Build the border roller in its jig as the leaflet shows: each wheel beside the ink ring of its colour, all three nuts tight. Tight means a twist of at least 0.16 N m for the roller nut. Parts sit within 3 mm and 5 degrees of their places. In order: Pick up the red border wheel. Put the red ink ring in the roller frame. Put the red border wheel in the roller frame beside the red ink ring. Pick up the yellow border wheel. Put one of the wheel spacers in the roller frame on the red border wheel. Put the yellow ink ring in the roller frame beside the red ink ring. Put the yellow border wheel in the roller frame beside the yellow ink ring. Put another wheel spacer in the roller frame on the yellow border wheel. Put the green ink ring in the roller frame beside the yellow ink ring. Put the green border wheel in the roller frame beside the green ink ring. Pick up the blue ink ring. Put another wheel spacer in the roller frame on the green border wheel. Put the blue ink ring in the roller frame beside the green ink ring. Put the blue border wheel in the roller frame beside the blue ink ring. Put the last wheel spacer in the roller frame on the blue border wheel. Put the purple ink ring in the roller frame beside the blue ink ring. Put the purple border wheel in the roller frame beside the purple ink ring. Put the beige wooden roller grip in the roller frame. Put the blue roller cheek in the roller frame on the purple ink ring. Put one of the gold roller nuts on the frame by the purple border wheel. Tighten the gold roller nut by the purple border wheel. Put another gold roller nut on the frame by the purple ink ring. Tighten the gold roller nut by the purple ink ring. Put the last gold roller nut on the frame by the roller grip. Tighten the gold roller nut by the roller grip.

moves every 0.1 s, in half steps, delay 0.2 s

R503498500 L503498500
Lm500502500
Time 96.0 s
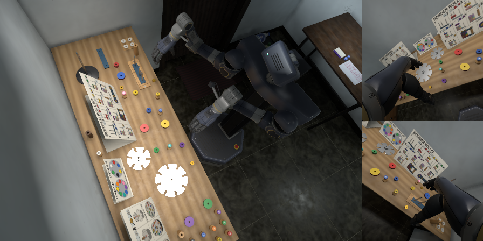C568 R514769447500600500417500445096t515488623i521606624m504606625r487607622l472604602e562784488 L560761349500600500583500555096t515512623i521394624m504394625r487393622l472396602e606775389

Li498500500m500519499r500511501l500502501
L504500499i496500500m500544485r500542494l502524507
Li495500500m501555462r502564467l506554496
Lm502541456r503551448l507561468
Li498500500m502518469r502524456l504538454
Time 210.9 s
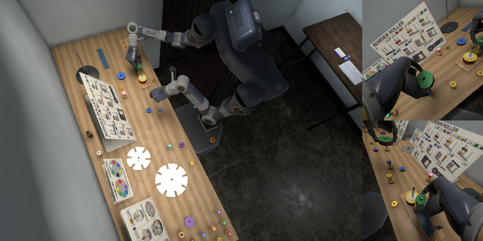C568 R474818462538591481455500411016t514525624i515568625m506545564r490542558l478541552e538790498 L506800401496598517597500523033t516486625i515422625m506455563r490457556l478458551e587802374

R501530501
R503540500
R503544500
R503538500
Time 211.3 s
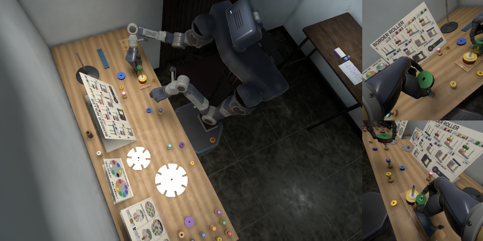C568 R474821462538591481455500411016t514526624i515569625m506545564r490542558l478541552e538791497 L506800401496598517597500523033t516486625i515422625m506455563r490457556l478458551e587802374

R501528499
R501514499
hold
hold
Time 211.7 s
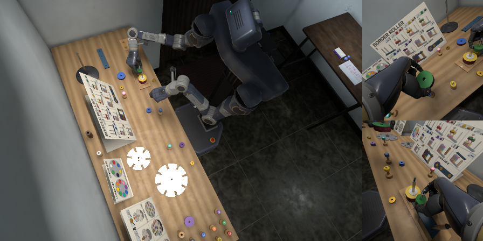C568 R474830462538590481455500411016t514526624i515569625m506545564r490542558l478541552e539792495 L506800401496598517597500523033t516486625i515422625m506455563r490457556l478458551e587802374

R503498500t501505499i500495499
Rt500502500i500498500
Rt500499500i500501500
Rt500498500i501502500
Rt500496500i500503500
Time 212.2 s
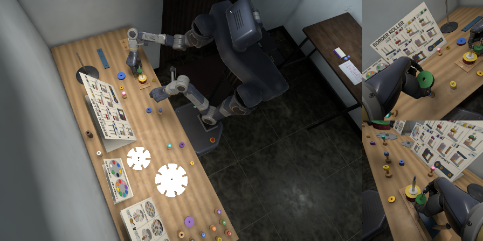C568 R474830462538591481455500411017t514525624i515570625m506545564r490542558l478541552e539792495 L506800401496598517597500523033t516486625i515422625m506455563r490457556l478458551e587802374

Rt500495500i500504500
Rt500495500m500499504r500498503l500500502
Rm500500506r501497504l500500503
Rt501498500m500500506r500499506l500499504
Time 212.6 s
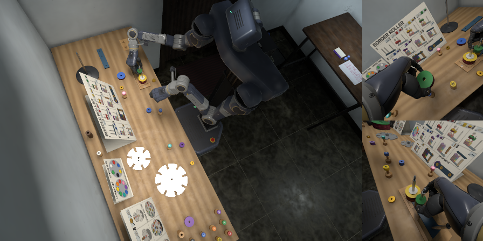C568 R474830462538591481455500411023t514521624i515573625m506545564r490542558l478541552e539792495 L506800401496598517597500523033t516486625i515422625m506455563r490457556l478458551e587802374

Rm500500505l501498505
Rm500499504r500501503
Rr500500502l501499503
R501496499r500500502 L500500503
